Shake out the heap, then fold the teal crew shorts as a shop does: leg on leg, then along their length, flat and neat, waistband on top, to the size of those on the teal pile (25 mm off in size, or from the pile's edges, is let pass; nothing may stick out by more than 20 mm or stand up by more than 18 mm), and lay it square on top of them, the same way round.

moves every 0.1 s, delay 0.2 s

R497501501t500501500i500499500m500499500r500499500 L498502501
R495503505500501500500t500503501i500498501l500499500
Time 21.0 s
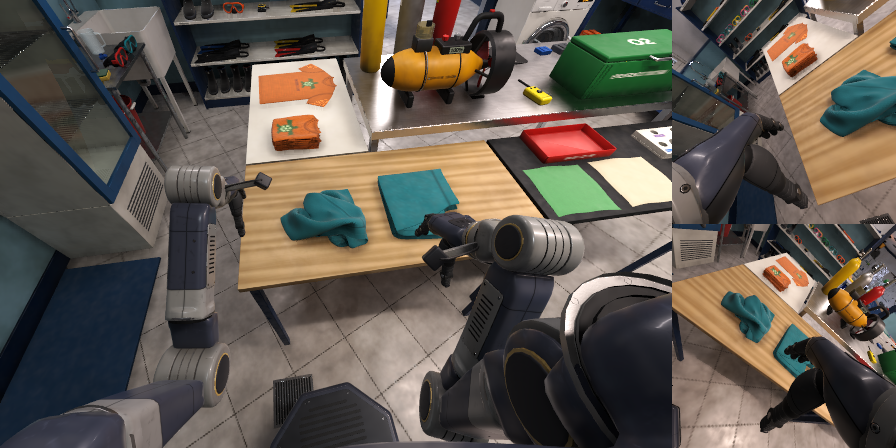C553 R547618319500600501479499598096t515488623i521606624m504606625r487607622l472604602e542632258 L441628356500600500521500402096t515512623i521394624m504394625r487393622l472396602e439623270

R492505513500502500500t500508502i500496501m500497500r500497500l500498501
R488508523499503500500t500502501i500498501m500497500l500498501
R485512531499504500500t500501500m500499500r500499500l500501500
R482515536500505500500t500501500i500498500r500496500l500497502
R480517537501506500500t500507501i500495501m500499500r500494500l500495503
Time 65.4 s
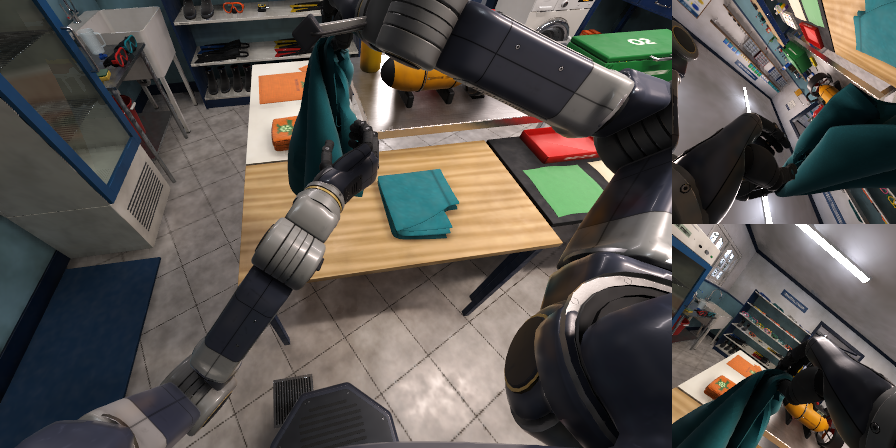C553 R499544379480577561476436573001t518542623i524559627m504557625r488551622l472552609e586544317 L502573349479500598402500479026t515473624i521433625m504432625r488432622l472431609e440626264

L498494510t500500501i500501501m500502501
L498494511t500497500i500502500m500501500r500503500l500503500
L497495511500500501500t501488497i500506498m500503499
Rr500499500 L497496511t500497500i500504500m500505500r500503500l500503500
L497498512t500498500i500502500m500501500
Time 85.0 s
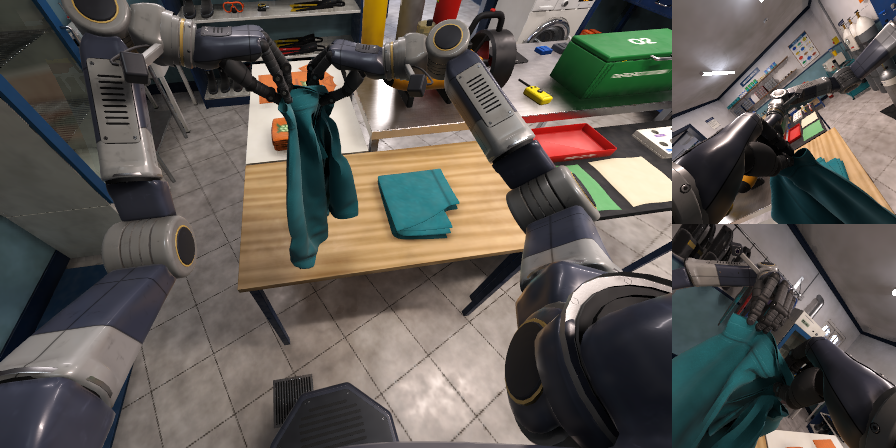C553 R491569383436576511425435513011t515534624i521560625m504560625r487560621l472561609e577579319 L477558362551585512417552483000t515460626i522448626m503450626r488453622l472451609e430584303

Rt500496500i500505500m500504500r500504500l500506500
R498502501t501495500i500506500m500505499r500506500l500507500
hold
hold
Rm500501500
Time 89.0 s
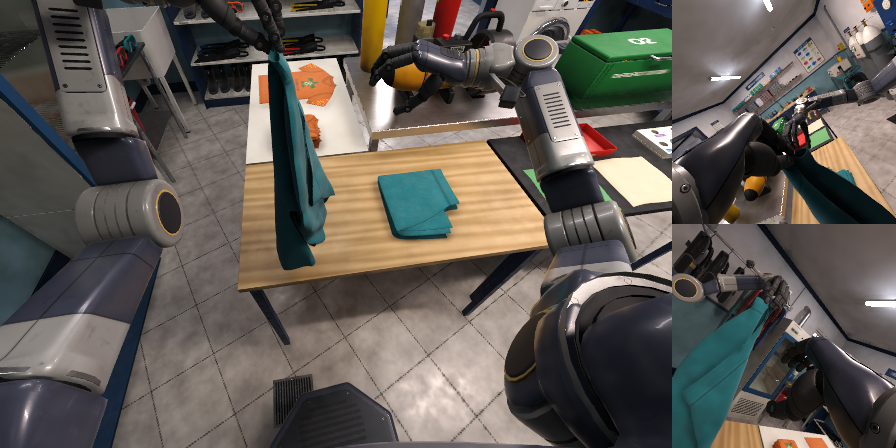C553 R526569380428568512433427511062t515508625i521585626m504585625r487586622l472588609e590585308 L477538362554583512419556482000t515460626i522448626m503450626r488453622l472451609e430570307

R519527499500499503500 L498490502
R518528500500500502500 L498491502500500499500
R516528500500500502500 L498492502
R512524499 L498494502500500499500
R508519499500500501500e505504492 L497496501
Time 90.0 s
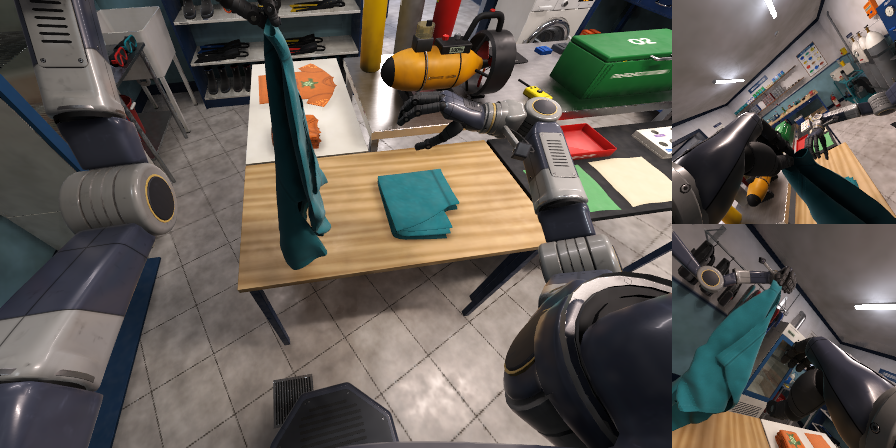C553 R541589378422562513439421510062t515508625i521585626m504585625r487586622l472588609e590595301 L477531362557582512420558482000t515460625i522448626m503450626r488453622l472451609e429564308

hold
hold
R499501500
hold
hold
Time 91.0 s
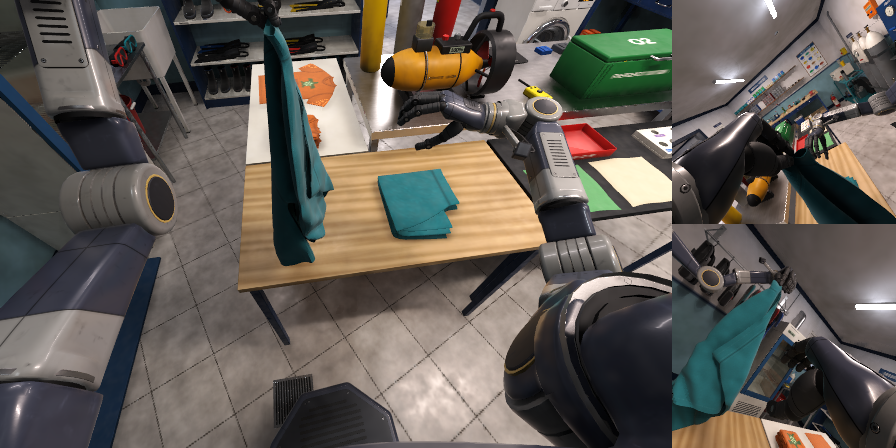C553 R541588378423562513439422510062t515508625i521585626m504585625r487586622l472588609e590595301 L477531362557582512420558482000t515460625i522448626m503450626r488453622l472451609e429564308

hold
hold
hold
hold
hold
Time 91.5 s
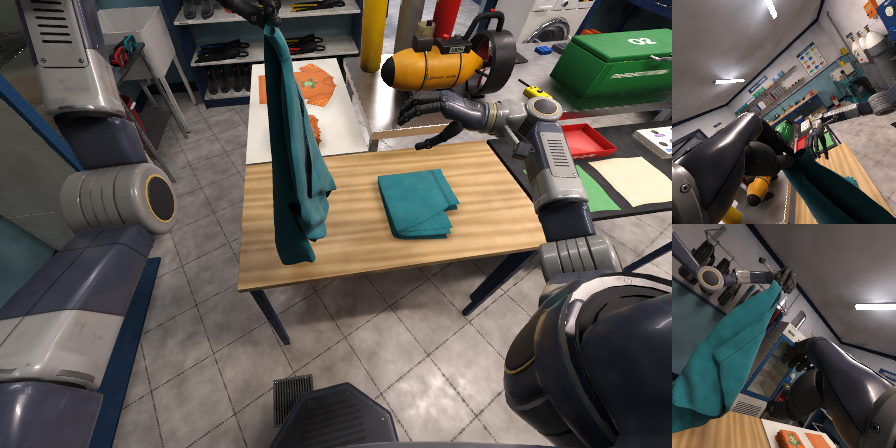C553 R541588378423562513439422510062t515508625i521585626m504585625r487586622l472588609e590595301 L477531362557582512420558482000t515460625i522448626m503450626r488453622l472451609e429564308

hold
hold
hold
hold
hold
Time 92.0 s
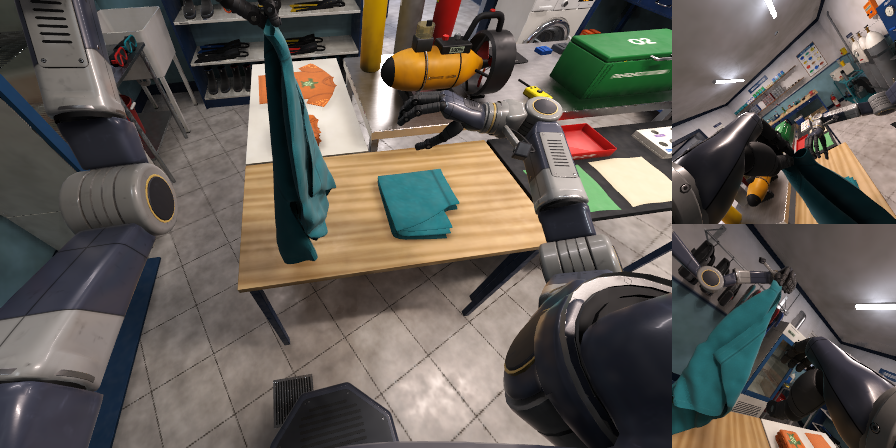C553 R541588378423562513439422510062t515508625i521585626m504585625r487586622l472588609e590595301 L477531362557582512420558482000t515460625i522448626m503450626r488453622l472451609e429564308

hold
hold
hold
hold
hold
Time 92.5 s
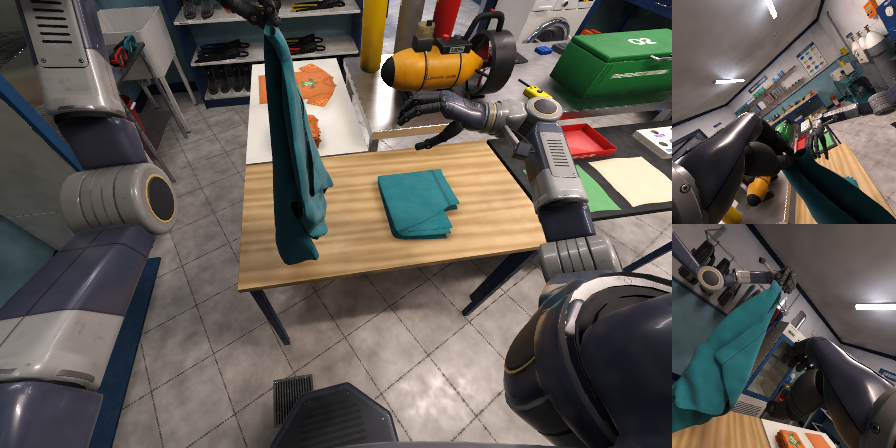C553 R541588378423562513439422510062t515508625i521585626m504585625r487586622l472588609e590595301 L477531362557582512420558482000t515460625i522448626m503450626r488453622l472451609e429564308

hold
hold
hold
hold
hold
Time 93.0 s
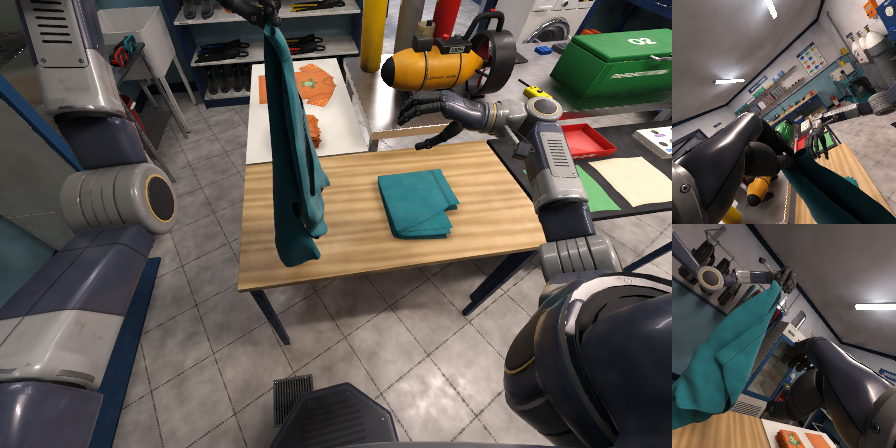C553 R541588378423562513439422510062t515508625i521585626m504585625r487586622l472588609e590595301 L477531362557582512420558482000t515460625i522448626m503450626r488453622l472451609e429564308

hold
hold
hold
hold
hold
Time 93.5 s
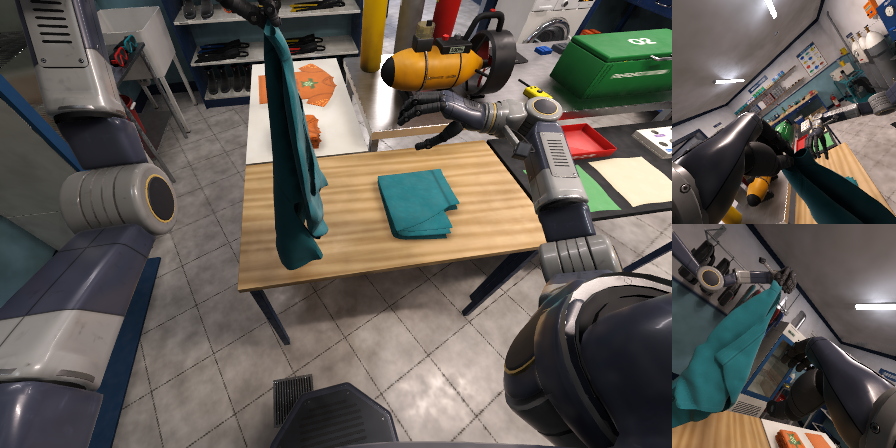C553 R541588378423562513439422510062t515508625i521585626m504585625r487586622l472588609e590595301 L477531362557582512420558482000t515460625i522448626m503450626r488453622l472451609e429564308

hold
hold
hold
hold
hold
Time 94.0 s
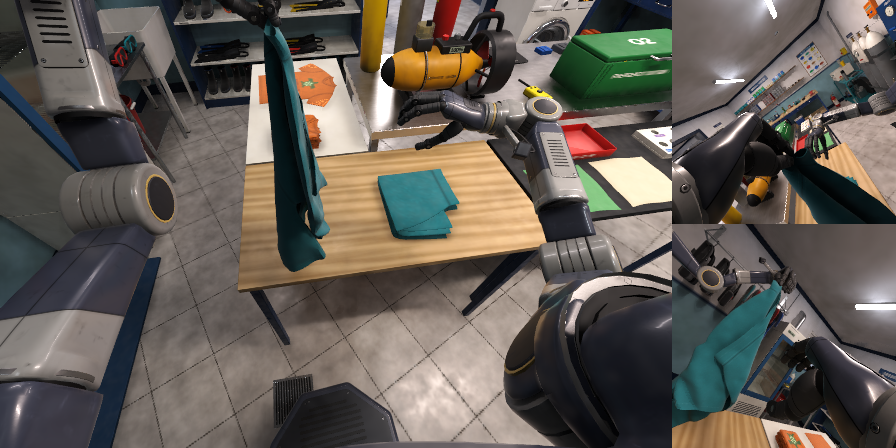C553 R541588378423562513439422510062t515508625i521585626m504585625r487586622l472588609e590595301 L477531362557582512420558482000t515460625i522448626m503450626r488453622l472451609e429564308

hold
hold
hold
hold
hold
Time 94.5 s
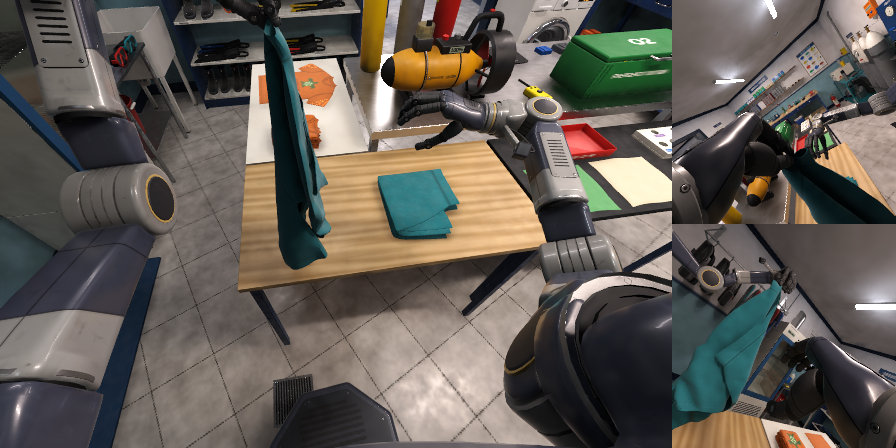C553 R541588378423562513439422510062t515508625i521585626m504585625r487586622l472588609e590595301 L477531362557582512420558482000t515460625i522448626m503450626r488453622l472451609e429564308

hold
hold
hold
hold
hold
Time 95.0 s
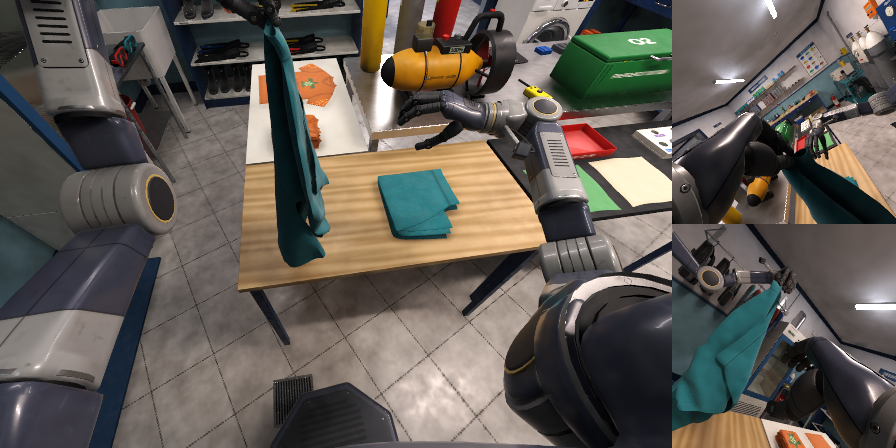C553 R541588378423562513439422510062t515508625i521585626m504585625r487586622l472588609e590595301 L477531362557582512420558482000t515460625i522448626m503450626r488453622l472451609e429564308

hold
hold
hold
hold
hold
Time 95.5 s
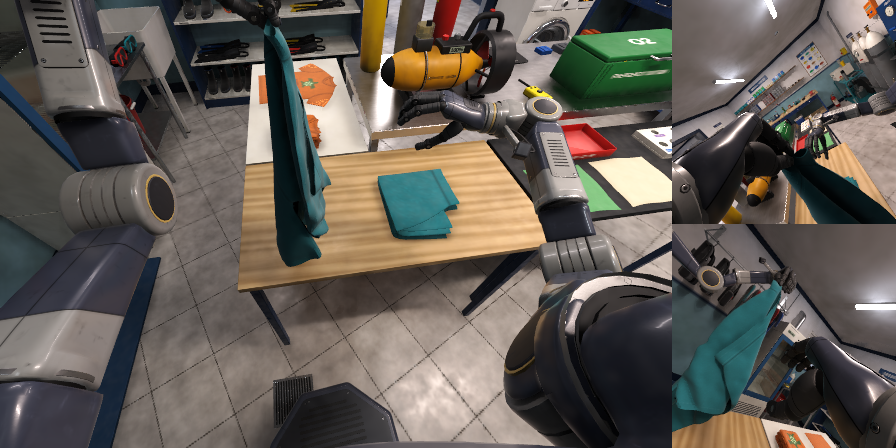C553 R541588378423562513439422510062t515508625i521585626m504585625r487586622l472588609e590595301 L477531362557582512420558482000t515460625i522448626m503450626r488453622l472451609e429564308

hold
hold
hold
hold
hold
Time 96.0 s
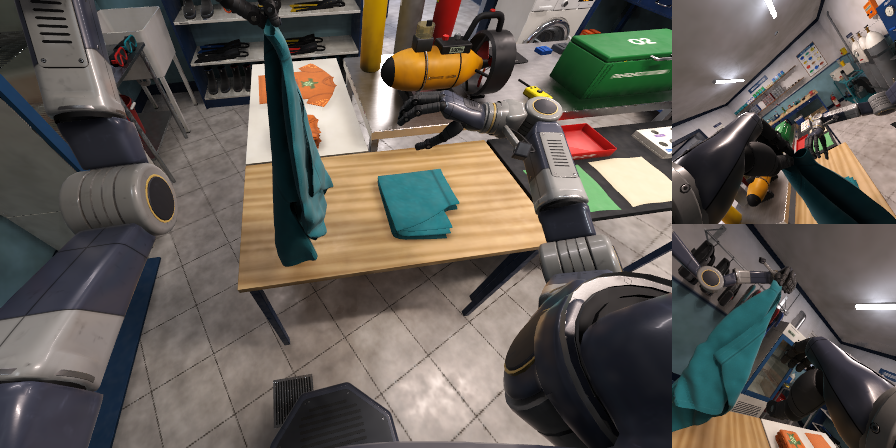C553 R541588378423562513439422510062t515508625i521585626m504585625r487586622l472588609e590595301 L477531362557582512420558482000t515460625i522448626m503450626r488453622l472451609e429564308

hold
hold
hold
hold
hold
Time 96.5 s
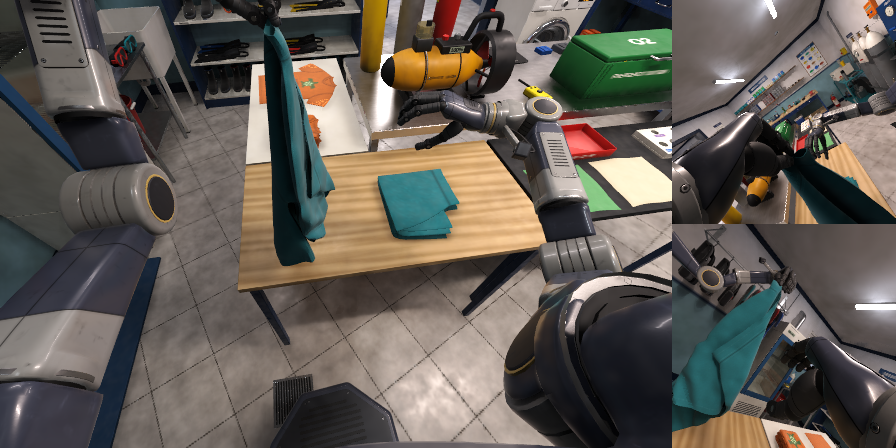C553 R541588378423562513439422510062t515508625i521585626m504585625r487586622l472588609e590595301 L477531362557582512420558482000t515460625i522448626m503450626r488453622l472451609e429564308

hold
hold
hold
hold
hold
hold
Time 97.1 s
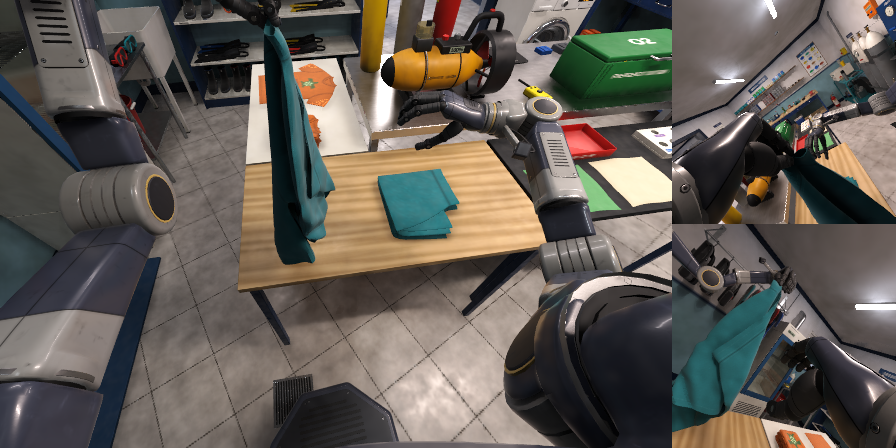C553 R541588378423562513439422510062t515508625i521585626m504585625r487586622l472588609e590595301 L477531362557582512420558482000t515460625i522448626m503450626r488453622l472451609e429564308

hold
hold
hold
hold
hold
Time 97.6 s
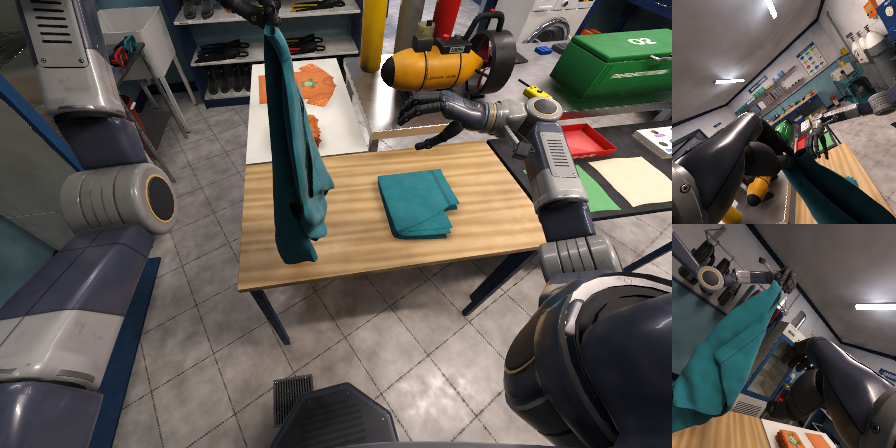C553 R541588378423562513439422510062t515508625i521585626m504585625r487586622l472588609e590595301 L477531362557582512420558482000t515460625i522448626m503450626r488453622l472451609e429564308

hold
hold
hold
hold
hold
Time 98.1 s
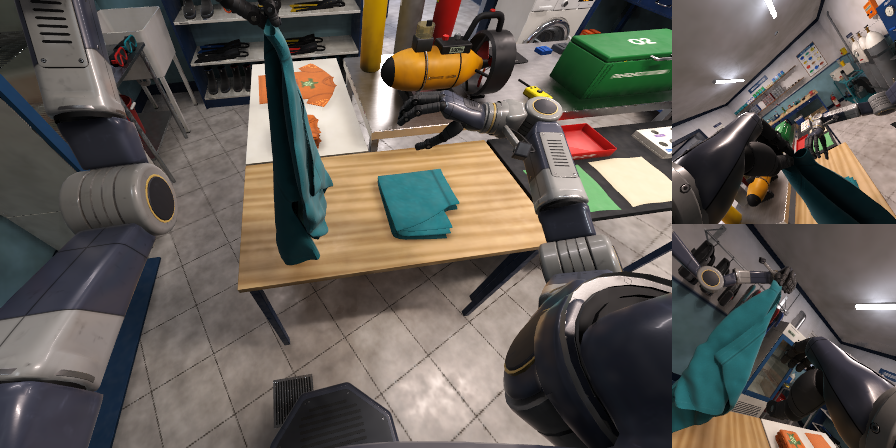C553 R541588378423562513439422510062t515508625i521585626m504585625r487586622l472588609e590595301 L477531362557582512420558482000t515460625i522448626m503450626r488453622l472451609e429564308

hold
hold
hold
hold
hold
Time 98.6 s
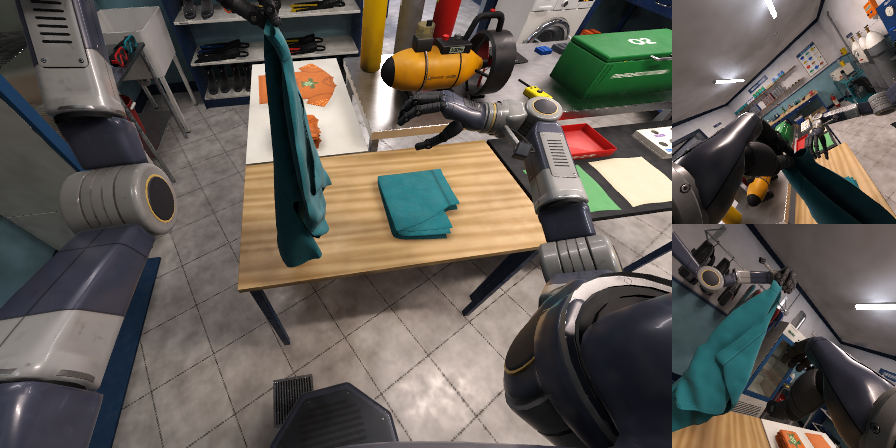C553 R541588378423562513439422510062t515508625i521585626m504585625r487586622l472588609e590595301 L477531362557582512420558482000t515460625i522448626m503450626r488453622l472451609e429564308

hold
hold
hold
hold
hold
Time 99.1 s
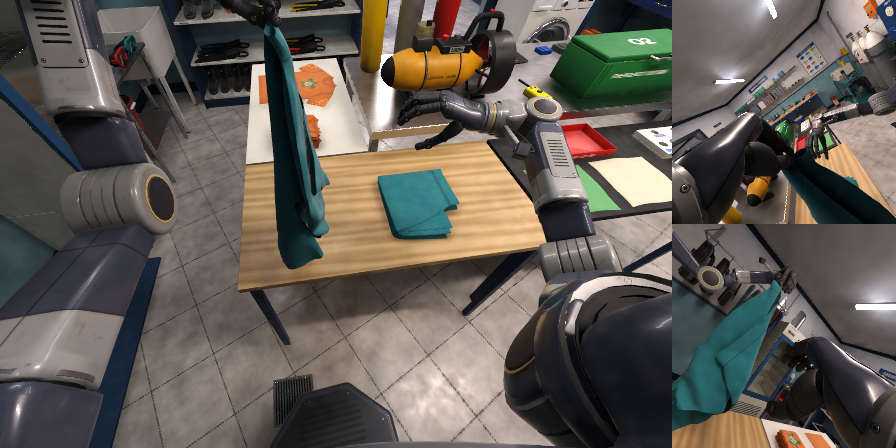C553 R541588378423562513439422510062t515508625i521585626m504585625r487586622l472588609e590595301 L477531362557582512420558482000t515460625i522448626m503450626r488453622l472451609e429564308

hold
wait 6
R499502500498501501500 L498501504
R499504498496503503500r500499500l501499500 L499501506500499500500
R499505497495504505500t501505500i500498500m500499500 L500501508500497500500
R499506497494505506500t500501500 L500501510500496500500
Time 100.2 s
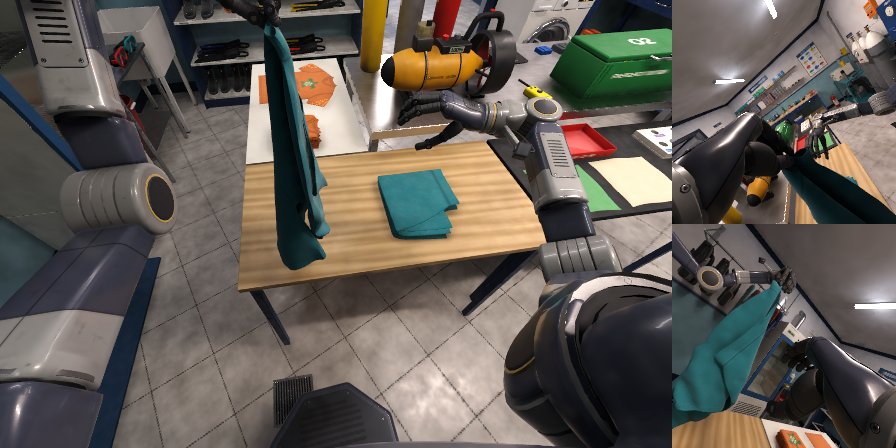C553 R541589378422562512439421511062t515508625i521585626m504585625r487586622l472588609e590595300 L477531362557582512420558482000t515460625i522448626m503450626r488453622l472451609e430564308

R499507496493506507500t500504500 L499501511500496500500
R499508496492507507500t500499500m500498500r500499500l500499500 L499501511500496500500
R498509497492507507500t500504500i500498500m500499500 L500501511501496500500
R497509497492507507500t500499500i501500500r500498500l500498500 L500501511501496500500
R497509497492507508500t500504500i500498500m500499500 L499501510500496499500
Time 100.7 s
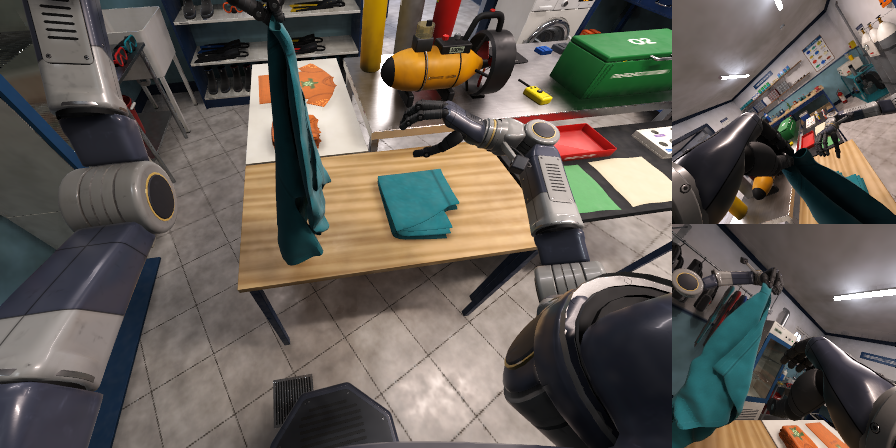C553 R541591376417554514451417527058t515511625i521584626m504584625r487585622l473586609e589603293 L478531367556582515422558477000t515460625i522448626m503450626r488453622l472451609e430563308

R497509497492506508500t500499500i501500500m501500500r500498500 L499501510500496499500
R496509498492506507500t500504500i500498500m500499500 L500501510500496500500
R495509498493507507500t500499500m500498500l500499500e496513480 L500501510500496500500
R496510498493507507500t500504500i500498500m500499500r500499500 L499501510500496500500
R496510498492506507500t500499500m500498500r500498500l500499500 L499501509500497500500
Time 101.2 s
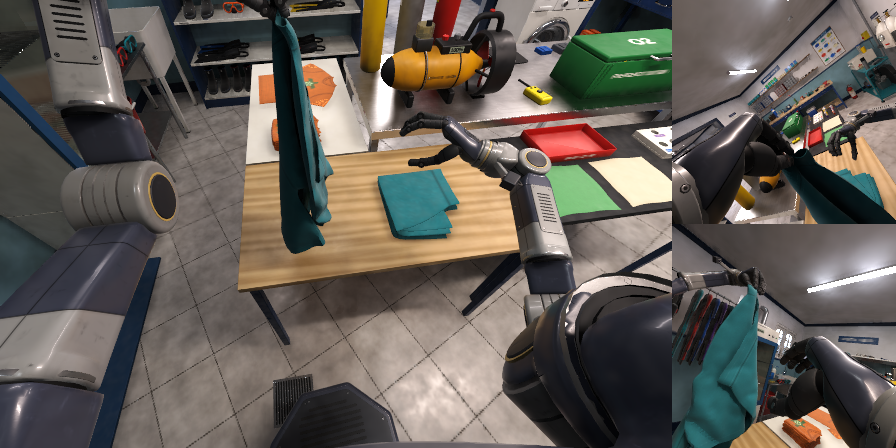C553 R540595374412544517467417544055t515513625i521582626m504583625r487582622l473584609e585613284 L479531372555581520424558472000t514460625i522448626m503450626r488453622l472451609e431563308

R495510498492506508500t500503500i500498500m500499500 L500501509501496500500
R494510498492507508500t500499500i499500500m500500501l500499500 L500502509501496500500
R494510499492507507500i500499500m500498500 L500502508500496500500
R495510499492507507500t500499500m500499500r500499500l500498500 L499501507500496500500
R494510499492507507500i500499500m500498500 L499501507500496500500
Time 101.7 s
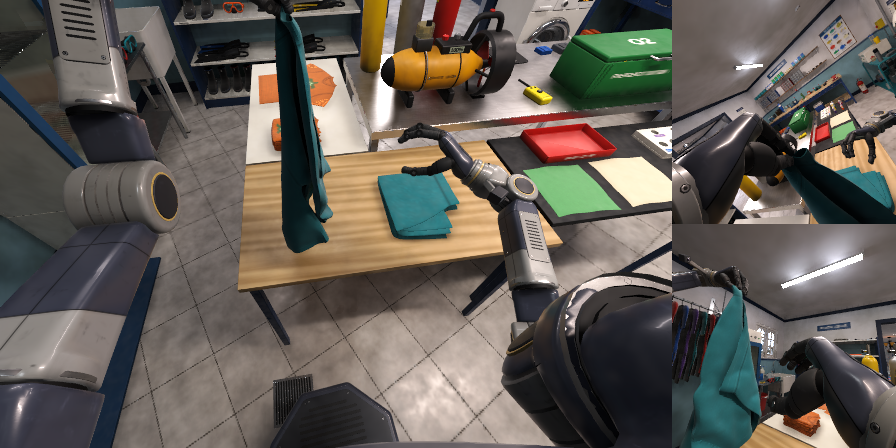C553 R538599373409533523487421559050t515515625i521580626m504581625r487581622l473583609e579620274 L480531376553581524426558467000t514460625i522448626m503450626r488453622l472451609e431563308

R494510499492506507500r500498500 L499502507500496500500
R493510499492506507500t500505500i500497500m500499500 L499502507500496500500
R494510499492507507500t500502500i500498500m500498500l500499500 L499502507500496500500
R493511499492507507500t500504499i500498499r500499500 L499502506500497500500
R493511499492507507500t500500499i500499500m500498500r500499500l500498500 L499502505500497500500
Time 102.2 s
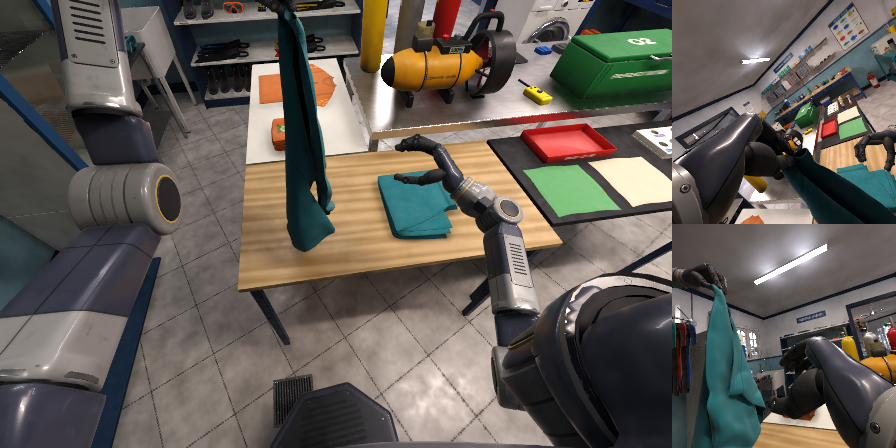C553 R536603372408525530503429570050t515514625i521579626m504580626r487579622l473581609e570626266 L480532379551581528428558462000t514460625i522448626m503450626r488453622l472451609e432563309

R492511500493507507500t500499500 L499503505
R491511500493506507500t500499500r500499500 L499504505500498500500
R490512501492506507500m500499500r500499500 L499504506
R490511502492507508500i500499500r500498500l500499500 L499504506500499500500
R489512502492507508500t500505500i500497500m500498500 L499504505500498500500
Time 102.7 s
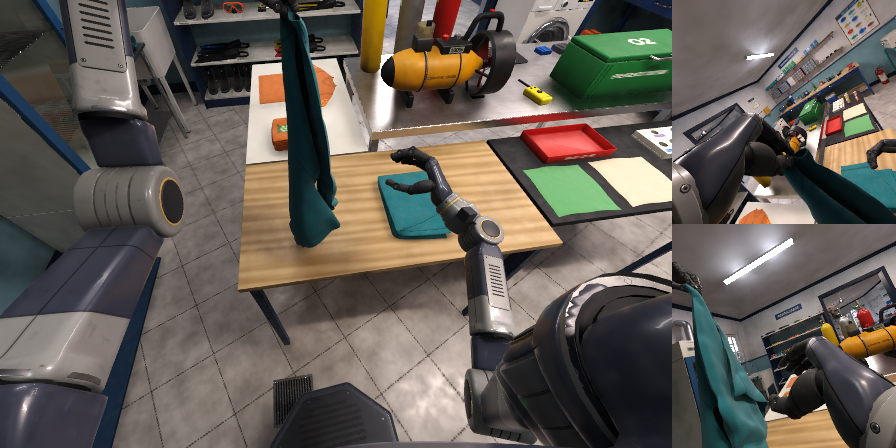C553 R533609371410516540524443579045t515517624i521577626m504577626r487578622l473579609e558630258 L481533382549581530430558458000t514460625i522448626m503450626r488453622l472451609e433564309

R488512502492506507500t500500501i500499500m500499500l500499500 L499505505
R487512503492506507500t500504500i500497500m500498500 L499505505500499500500
R487512503492507507500t499500500i500499500m500499500r500499500l500499500 L499506505500499500500
R486513504492507507500t500500499i500500499 L499507504500498500500
R485513504492507507500t500499500i500501500m500499500r500499500l500498500 L498507504
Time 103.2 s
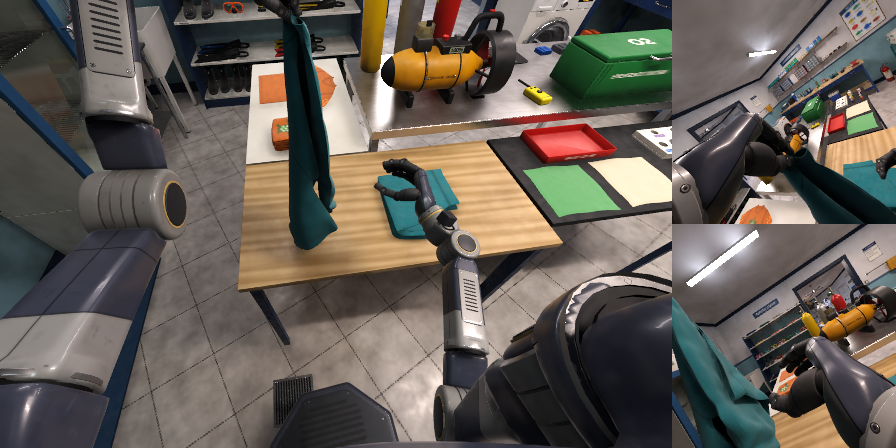C553 R528614372413510548540459582041t515519625i521575626m504576625r487576622l473578609e545632252 L482535384549581532431558456000t514460625i522448626m503450626r488453622l472451609e433565309

R484513504492507507500r500499500e474498492 L498507504500499500500
R484513505492507507500r500499500e476497493 L499507504500498499500
R484513506492507507500t500505500i500497500m500498500r500499500e481497494 L499507503
R483513506492506507500t500501500i500499500m500499500r500499500l500499500e485497494 L499507503500499500500
R484512506493506507500t500505499i500497499m500498499r500499500e488497495 L499507503500499500500
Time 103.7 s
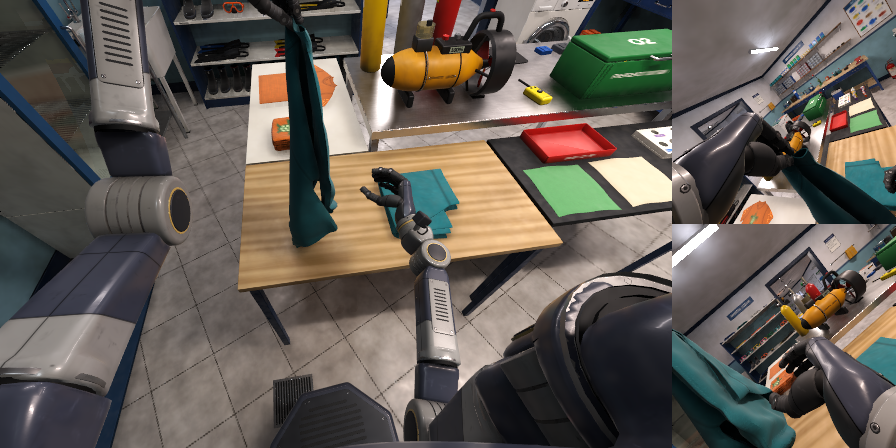C553 R521621374420506559557480580040t515519624i521575626m504574625r488575622l473576609e533630248 L482538386548581533433558454000t514460625i522448626m503450626r488453622l472451609e434568308

R485512506494506506500t500499500i500499500m500499500r500499500 L499507503500498500500
R487510505495505505500 L498506502
R490508505496503504500m500501500 L498505502
hold
R497502503499501500500
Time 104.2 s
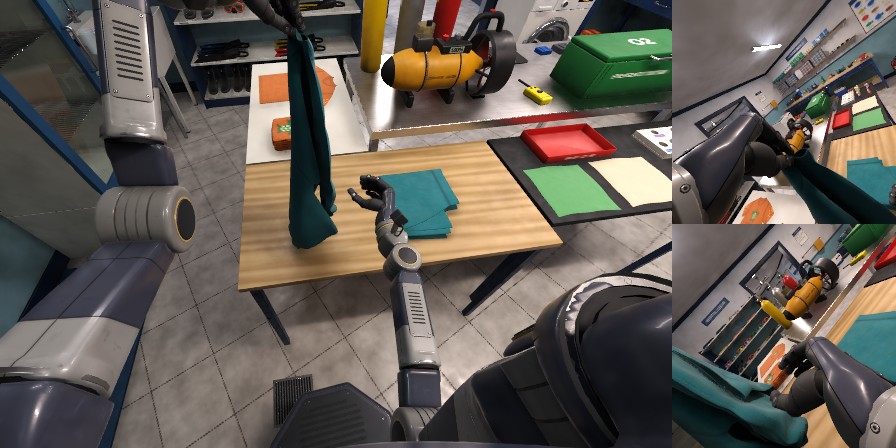C553 R514626376425504566566496575034t515522624i521572625m504572625r488573622l473575609e529629246 L482541386547581534434558452000t514460625i522448626m503450626r488453622l472451609e434572308

hold
R498501503
hold
hold
hold
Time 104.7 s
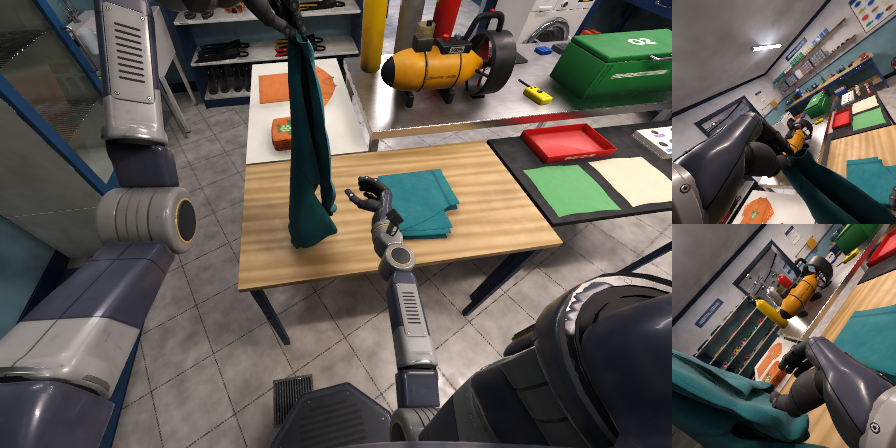C553 R512627376427504568568500573036t515521624i521572625m504573625r488573622l473575609e529630246 L482542386547581534434558452000t514460625i522448626m503450626r488453622l472451609e434572308

hold
R498501504 L498501501
hold
hold
hold
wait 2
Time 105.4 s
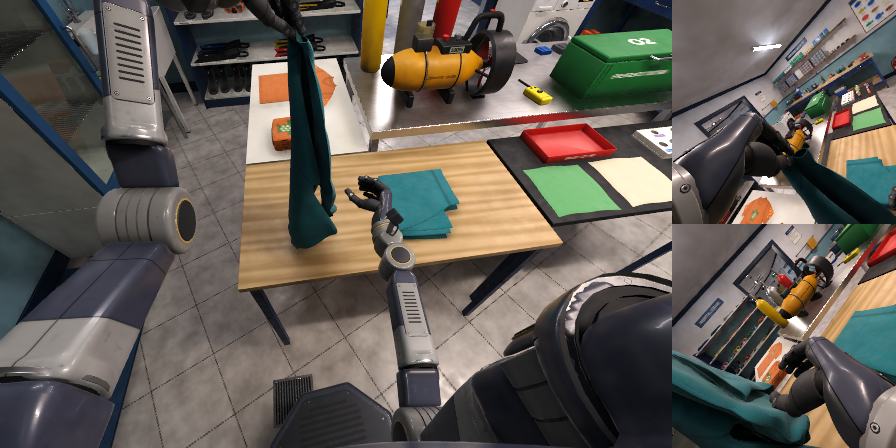C553 R512627377427504568568500573036t515521624i521572625m504573625r488573622l473575609e529630247 L482542386547581534434558452000t514460625i522448626m503450626r488453622l472451609e434572308

hold
hold
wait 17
Re506501499
Re515502499
R497501503e515502499
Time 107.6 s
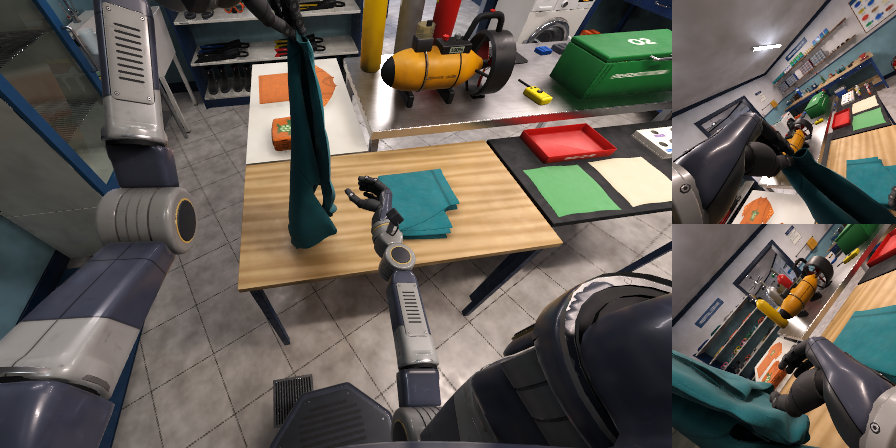C553 R512627377427504568568500573036t515521624i521572625m504573625r488573622l473575609e529630247 L482542386547581534434558452000t514460625i522448626m503450626r488453622l472451609e434572308

Re510501499
Re505500498
Re502500497
R498501502
Re499499496
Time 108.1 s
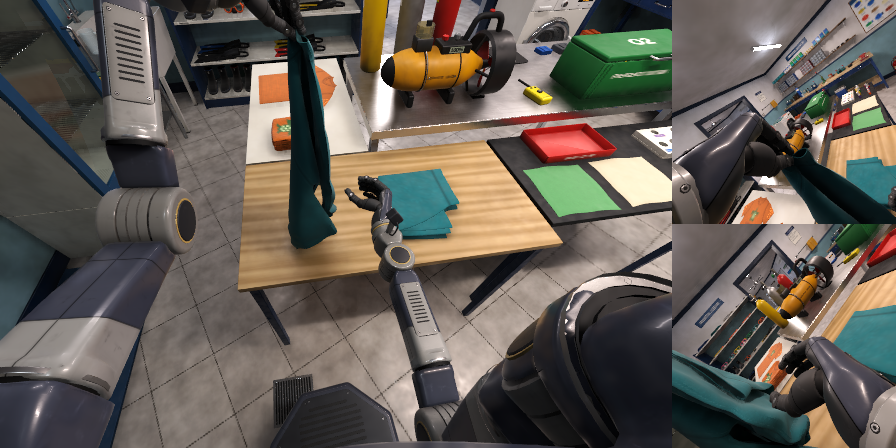C553 R512627377427504568568500573036t515521624i521572625m504573625r488573622l473575609e539631247 L482542386547581534434558452000t514460625i522448626m503450626r488453622l472451609e434572307

R498501502
R496501504e503500499
R495500507500502500500
R492500509501503501500
R492504509501504500500
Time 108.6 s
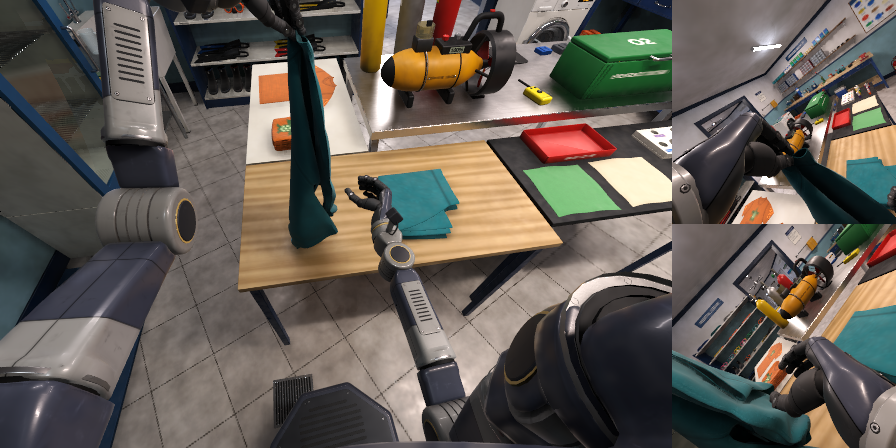C553 R512627377427504569569500573036t515521624i521572625m504573625r488573622l473575609e542631249 L482542386547581534434558452000t514460625i522448626m503450626r488453622l472451609e434572308

R491505509501505500500
R491505509500506500500
R491504509499506500500
R490504509500505500500e508499509
R490504509500505500500e509499511
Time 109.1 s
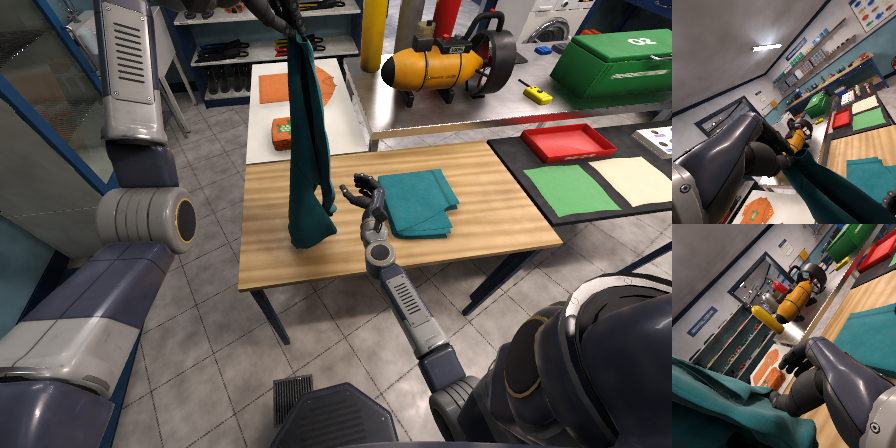C553 R509629382434504575575500566036t515521624i521572625m504573625r488573622l473575609e547632255 L482542386547581534434558452000t514460625i522448626m503450626r488453622l472451609e434572307

R491503509500506500500
R488503508500505500500
R489503509500505500500
R489503509500506500500
R489502508500506500500
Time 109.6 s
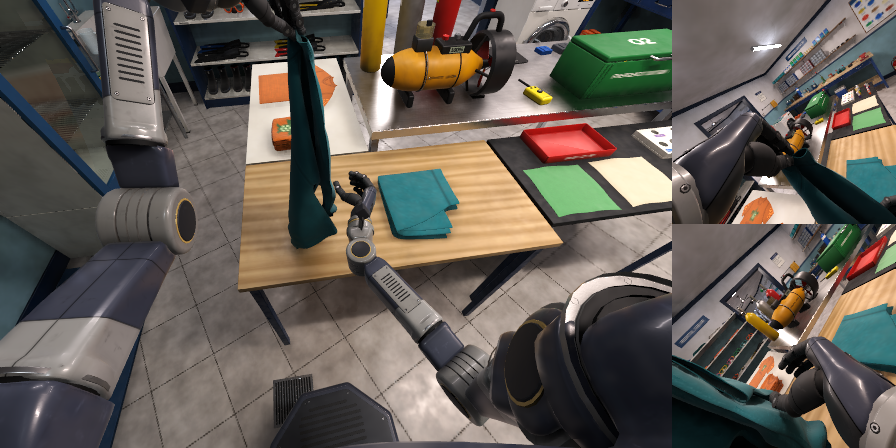C553 R505630386442503581581500558037t515521624i521572625m504573625r488573622l473575609e553630266 L482542386547581534434558452000t514460625i522448626m503450626r488453622l472451609e434572307

R488502509500505500500
R488502509499505500500
R487502509499506499500
R487502508500506499500
R489501505500505500500
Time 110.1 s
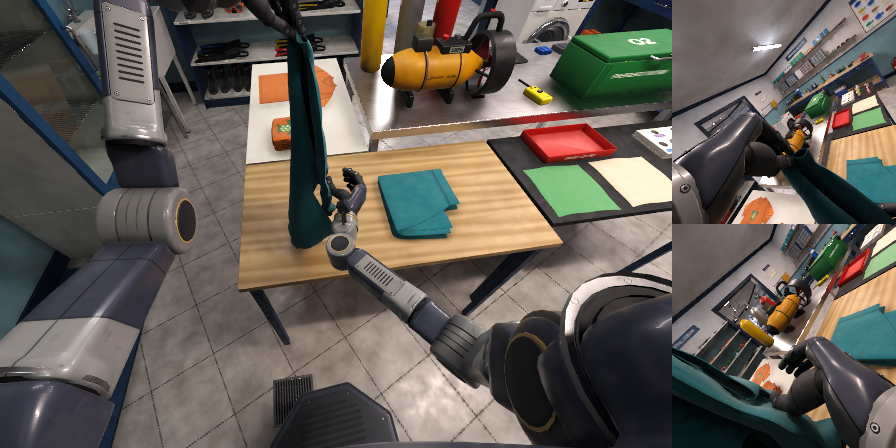C553 R500631390451503587587500549037t515521624i521572625m504573625r488573622l473575609e552628278 L482542386547581534434558452000t514460625i522448626m503450626r488453622l472451609e434572307

R492500502500504500500
R495498502
R496495501
R497491501
R497490501e507502494
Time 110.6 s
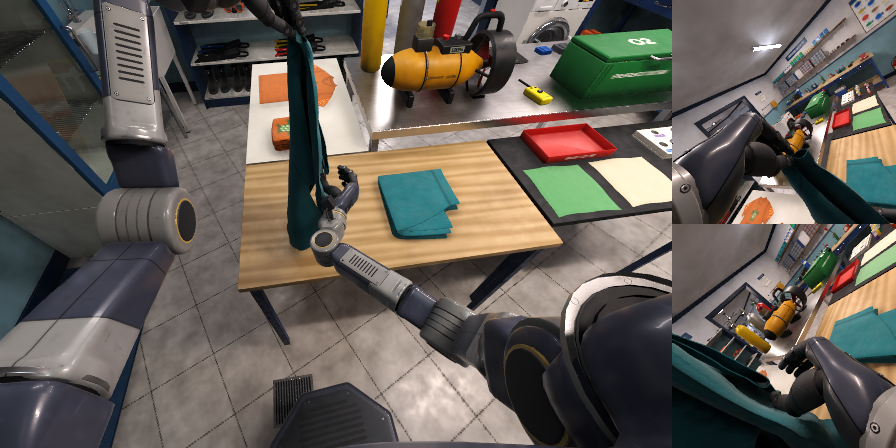C553 R497630392458503591591500542037t515521624i521572625m504573625r488573622l473575609e548625286 L482542386547581534434558452000t514460625i522448626m503450626r488453622l472451609e434572307

R498492502
R498494502
hold
hold
hold
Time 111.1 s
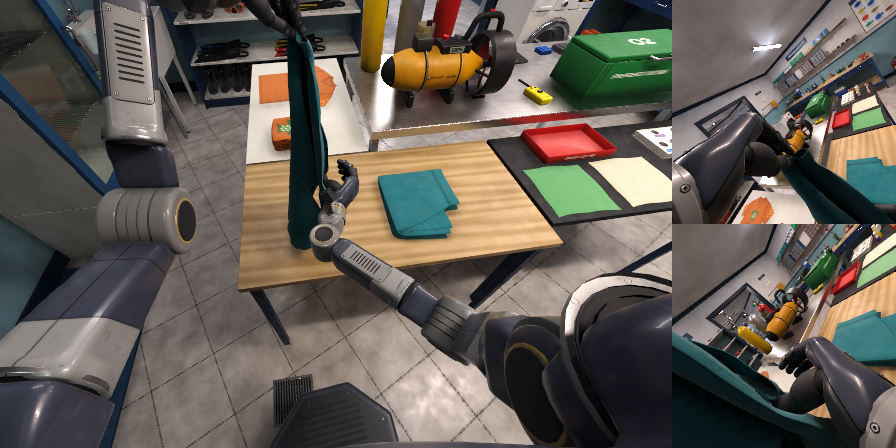C553 R497624392458503590591500542037t515521624i521572625m504573625r488573622l473575609e548625286 L482542386547581534434558452000t514460625i522448626m503450626r488453622l472451609e434572307

hold
hold
R497503501
hold
hold
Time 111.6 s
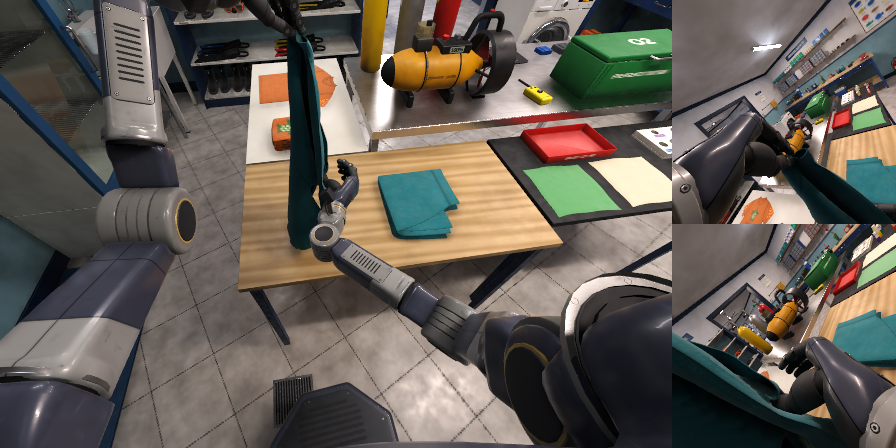C553 R497624392458503590591500543037t515521624i521572625m504573625r488573622l473575609e548625286 L482542386547581534434558452000t514460625i522448626m503450626r488453622l472451609e434572307

hold
R498502501
hold
hold
hold
hold
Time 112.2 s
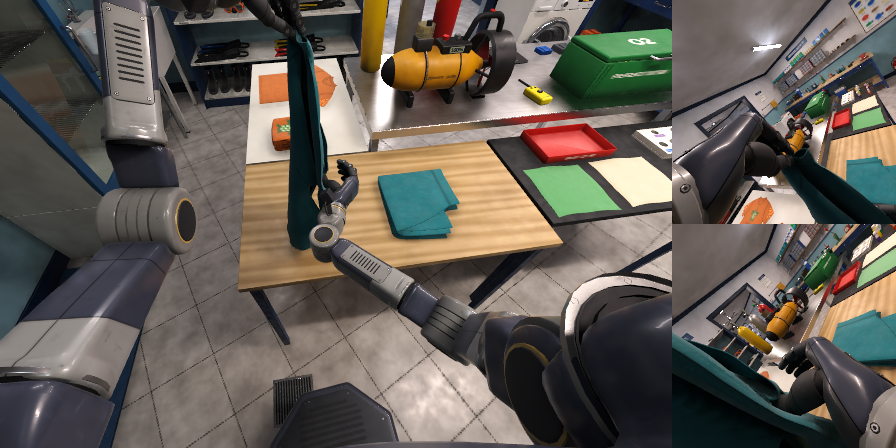C553 R496624391458503590591500543037t515521624i521572625m504573625r488573622l473575609e548625286 L482542386547581534434558452000t514460625i522448626m503450626r488453622l472451609e434572307

hold
hold
hold
hold
R498503501501500501500
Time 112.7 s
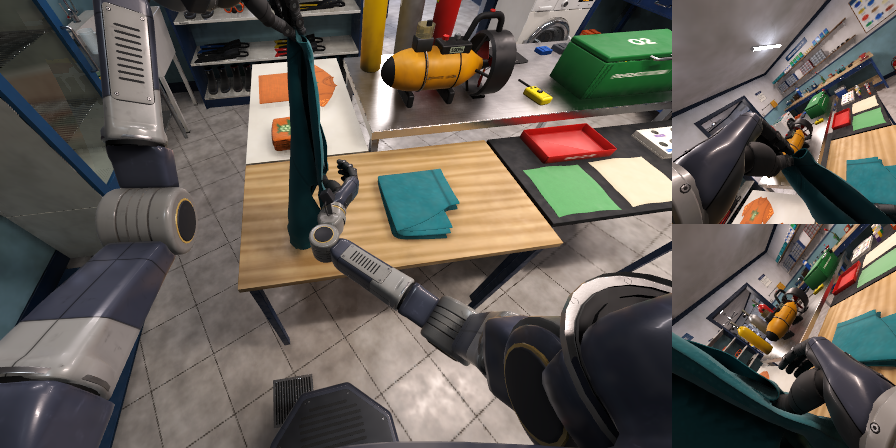C553 R496624391457503590591500543037t515521624i521572625m504573625r488573622l473575609e548625286 L482542386547581534434558452000t514460625i522448626m503450626r488453622l472451609e434572307

R497504502503500502500
R497505502505499503500
R497505502507499503500
R498506502508500504500
R497505503509499504500
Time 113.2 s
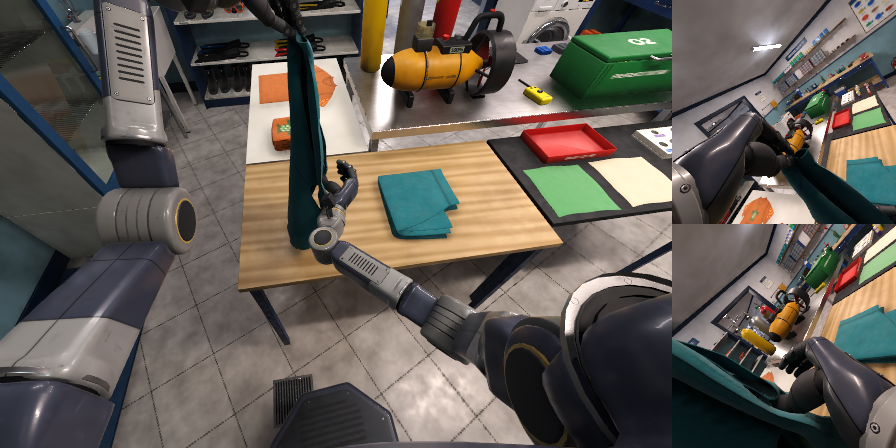C553 R496625392457496590590500543037t515521624i521572625m504573625r488573622l473575609e548625287 L482542386547581534434558452000t514460625i522448626m503450626r488453622l472451609e434572307

R497505503509499504500
R497505503508500504500
R497504503508500504500
R497504503509499505500
R497504503509499505500
